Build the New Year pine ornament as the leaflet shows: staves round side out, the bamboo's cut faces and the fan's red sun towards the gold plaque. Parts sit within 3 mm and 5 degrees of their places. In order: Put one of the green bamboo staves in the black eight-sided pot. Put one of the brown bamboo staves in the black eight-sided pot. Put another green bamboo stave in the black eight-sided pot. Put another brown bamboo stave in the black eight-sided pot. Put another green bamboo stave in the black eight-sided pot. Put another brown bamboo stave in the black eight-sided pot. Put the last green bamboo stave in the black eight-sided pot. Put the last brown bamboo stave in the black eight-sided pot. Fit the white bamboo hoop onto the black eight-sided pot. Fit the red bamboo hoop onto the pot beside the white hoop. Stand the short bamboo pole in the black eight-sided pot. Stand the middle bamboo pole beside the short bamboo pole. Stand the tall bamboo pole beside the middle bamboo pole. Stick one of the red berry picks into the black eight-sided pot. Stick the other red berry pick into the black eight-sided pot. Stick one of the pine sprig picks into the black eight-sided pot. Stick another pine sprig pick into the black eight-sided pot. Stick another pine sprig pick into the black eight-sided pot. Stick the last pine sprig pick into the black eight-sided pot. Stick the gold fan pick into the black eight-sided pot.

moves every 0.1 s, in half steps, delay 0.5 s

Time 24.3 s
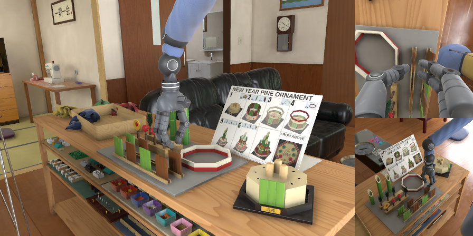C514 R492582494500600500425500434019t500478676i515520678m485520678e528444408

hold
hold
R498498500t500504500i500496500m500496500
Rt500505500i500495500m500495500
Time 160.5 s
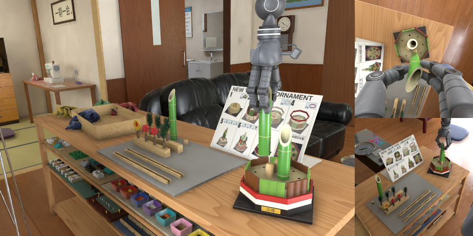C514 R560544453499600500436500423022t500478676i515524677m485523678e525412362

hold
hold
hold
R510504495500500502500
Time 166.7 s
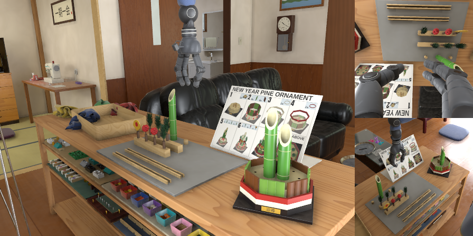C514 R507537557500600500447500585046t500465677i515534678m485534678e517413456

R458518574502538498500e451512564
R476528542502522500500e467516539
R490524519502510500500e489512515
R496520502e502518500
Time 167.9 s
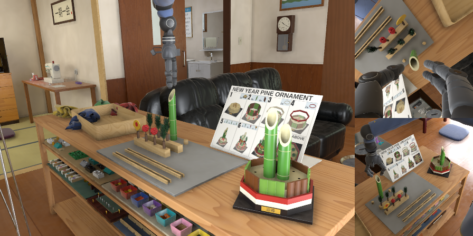C514 R488543592499600500507500600046t500465677i515534678m485534678e495419491

R501538494500502498500
R499554494
R496558498
R496560500e494540505
R498558500e493536507
R498546498
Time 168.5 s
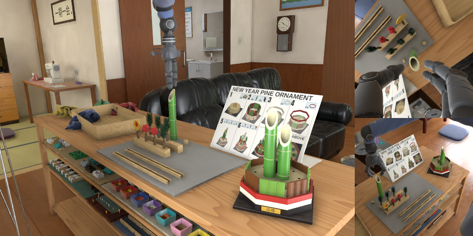C514 R489547591500600500507500600046t500465677i515534678m485534678e495422491

R498532498
R496518498
hold
hold
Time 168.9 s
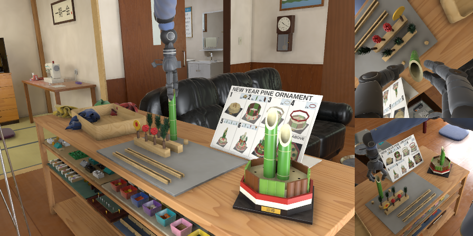C514 R489559591500600499508501600046t500465677i515534678m485534678e494428492

Rt500505500i500496500m500495500
Ri500495500
Rt500505500m500495500
Rt500505500i500495500m500494500
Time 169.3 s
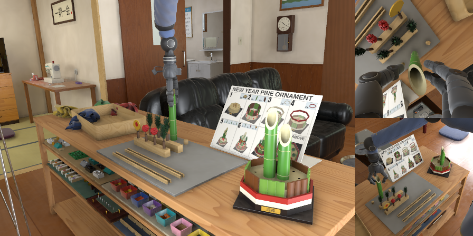C514 R489565591500600500508500600046t500465677i515534678m485534678e493433493

Rt500505500i500495500m500495500
Rt500505500m500495500
Rt500505500i500495500m500494500
Rt500505500i500496500m500495500
Rt500501500i500495500m500499500
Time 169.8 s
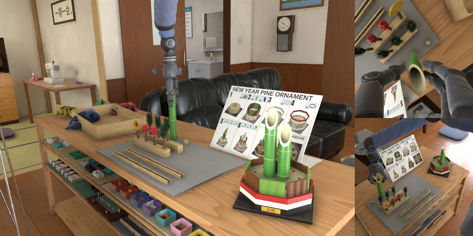C514 R489565591500600500508500600037t500470677i515530678m485530678e493433493

Rt500503499i500498500m500497499
Rt500509496i500495498m500493497
Rt500514495i500492497m500489496
Rt500511496i500493497m500492497
Rm500492498
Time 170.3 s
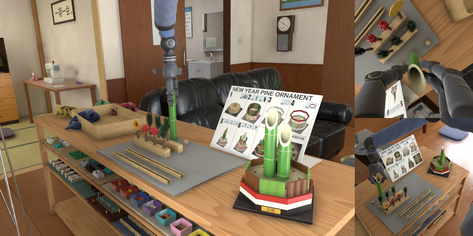C514 R489565591500600500508500600025t500475677i515523678m485523679e493433493

Ri500493498
Rt500511497m500491498
Rt500511496i500492498m500491497
R498494500
R498474500t500511496m500490497
R498450498i500491497
R505424486500498500500t500512496
R517414466500496500500i500490497m500489497e538440456
R538432434500494500500t500514495i500489497m500488496e556444431
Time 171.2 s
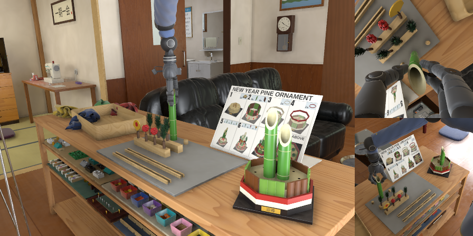C514 R489565591500600500508500600023t500477676i515523678m485522678e493433493

R556460405498492500500e566462410
R566478388498490502500e571472393
R568480386498488502500e565474392
R568480386498488500500e559472390
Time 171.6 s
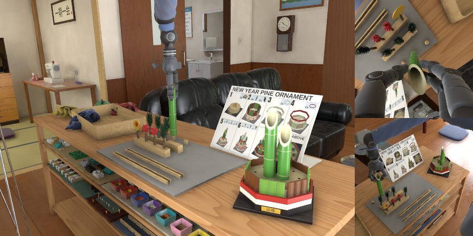C514 R490553589501600500507500600023t500477676i515523678m485522678e498423487

R567480390498490500500e551474393
R564482388498490500500e547480390
R564480388498490500500e541478390
R566480388498490500500e536480386
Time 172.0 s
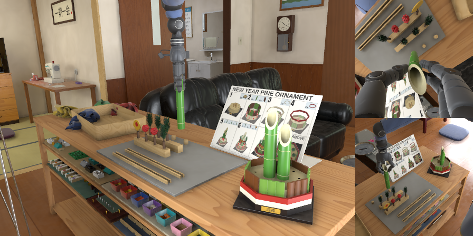C514 R503545569500600501500499600022t500477676i515523678m485522678e512415467

R566480388498488502500e530484389
R566480388498488500500e525484391
R566480388498490500500e519482394
R565480390498490500500e515484392
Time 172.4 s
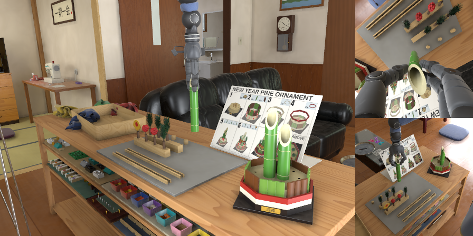C514 R515542549501600501493499600022t500477676i515523678m485522678e520411450

R565480390498490500500e511486393
R566480388498490500500e507490393
R566480388498490500500e503492395
R564480388498490500500e497488402
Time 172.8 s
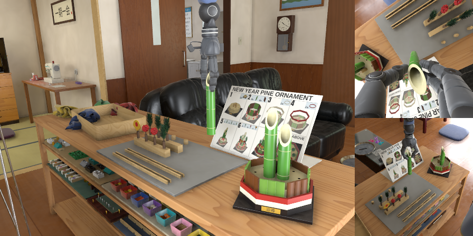C514 R532538522501600500484500599022t500477676i515523678m485522678e527405421

R565478390500490500500e494488404
R565480390498490498500
R563480392498490498500
R554492407498490500500e493526422
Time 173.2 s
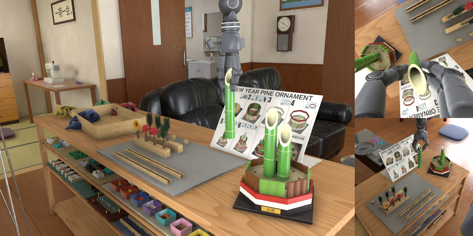C514 R547534498500600500477500597022t500477676i515523678m485522678e529402399

R544506426500492500500e494534436
R526520456e499532470
R508524481e501522492
R498516498498500498500
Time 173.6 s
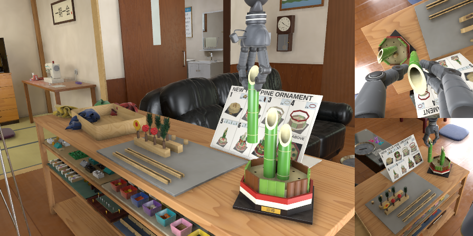C514 R562530475500600500469500595022t500477676i515523678m485522678e527400379

R496504500
hold
hold
hold
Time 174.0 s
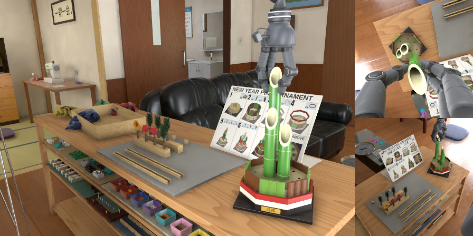C514 R570533461499600501465499594022t500477676i515523678m485522678e527405371

hold
hold
hold
hold
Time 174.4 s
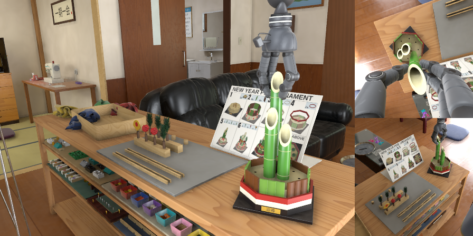C514 R570535461500600500465500594022t500477676i515523678m485522678e527406371

R496494502
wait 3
R501502484502500500500
R503506470502498500500
R503510468502498500500
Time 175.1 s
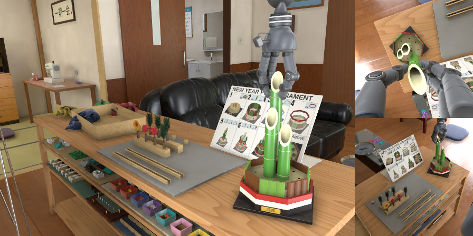C514 R570534461500600500465500594022t500477676i515523678m485522678e527406371

R502510478
R499512490502500500500
R498512498
R496518500
R496524500
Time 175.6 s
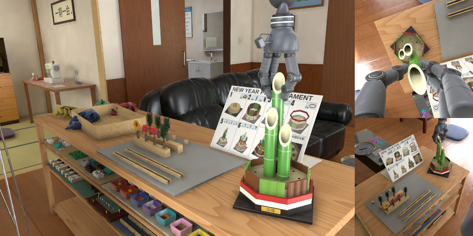C514 R571536458500600501464499593022t500477676i515523678m485522678e526407367

R496530500e502534498
R498532500e502536498
R496528498e502530500
R496514500
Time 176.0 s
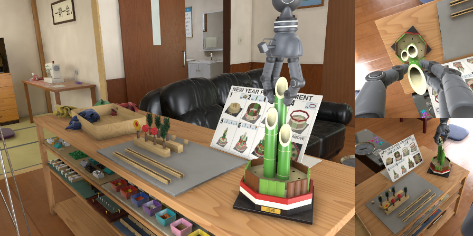C514 R572539456500600502464498593022t500477676i515523678m485522678e526409366

R496506500i500489496
hold
hold
hold
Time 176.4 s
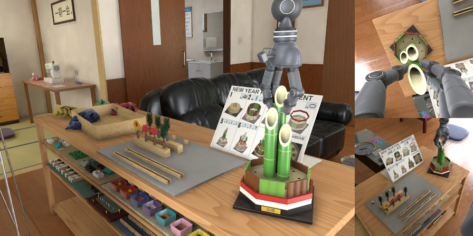C514 R571545455500600502464498593022t500477676i515523678m485522678e527413366

hold
Rt500507498i500494498m500494498
Rt500501500i500500501m500499500
Rt500498500i500501500m500502500
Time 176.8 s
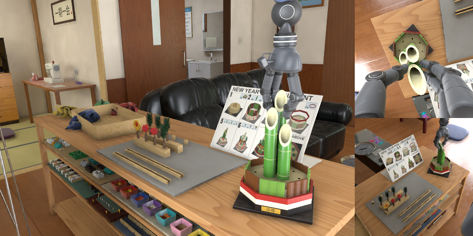C514 R571548455500600502464498593022t500477676i515522678m485522678e527415367

R496500500t500497500i500503500m500503500
Rt500496500i500504500m500504500
Rt500492500i500508500m500508500
hold
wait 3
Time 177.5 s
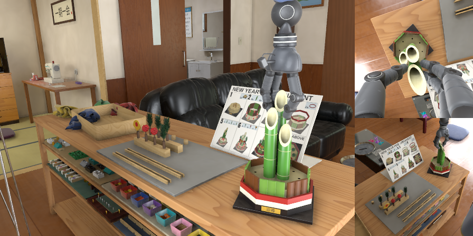C514 R571548455500600502464498593029t500474677i515525678m485525678e527415367

hold
hold
R496472500
R496444500
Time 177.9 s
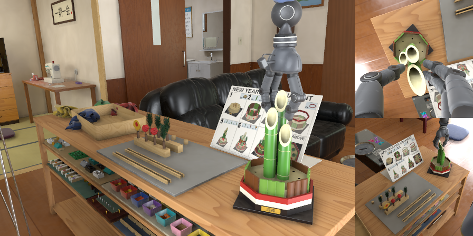C514 R571548456500600502464498593042t500467677i515532678m485532678e527415367

R496414500
R489398507500498500500e493460485
R463406533500490500500
R433428562500480498500
R413452584500472498500
R406468591500470498500e508478547
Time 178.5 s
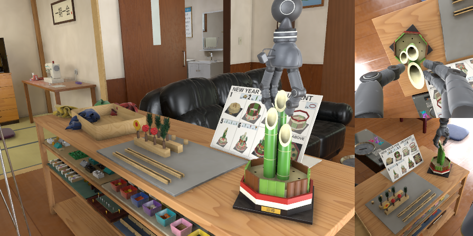C514 R572541455500600502464498593042t500467677i515532678m485532678e526412364

R402476593500470496500
R402476591502470496500
R402474591504470498500e507486554
R401476589504470498500e505482560
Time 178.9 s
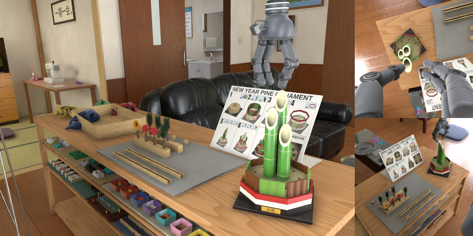C514 R562524464502600503455498589042t500467677i515532678m485532678e526405366

R402474591504468498500e504482566
R404476591504468498500e502486568
R404476591504470500500e500486570
R404476591504470500500e498486572
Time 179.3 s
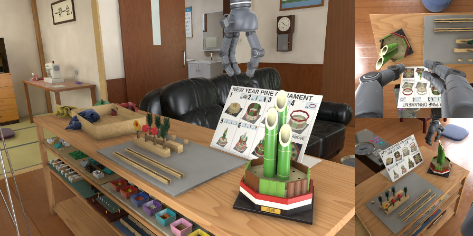C514 R545519481504600504439500579042t500467677i515532678m485532678e527401376

R404474591504470498500e496486575
R402476591504470498500e493486579
R401476589504470498500e489486581
R401476589506468499500e485486580
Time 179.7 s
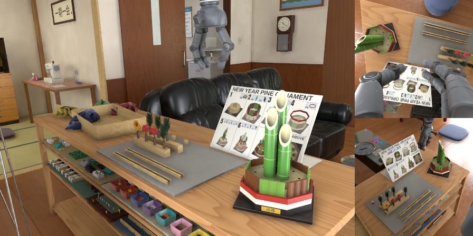C514 R523514502505600507421500561042t500467677i515532678m485532678e528395397

R403476589506468499500
R405482589506470499500
R407500588504472500500e479504586
R411528582504472500500e479514584
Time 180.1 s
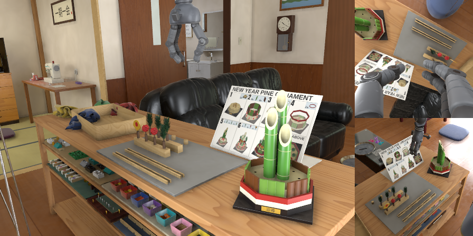C514 R502509521505599511409500542042t500467677i515532678m485532678e525391417

R431568562504478500500
R455604538504486500500
R479624516i500499500e508586523
R494632503e507586515
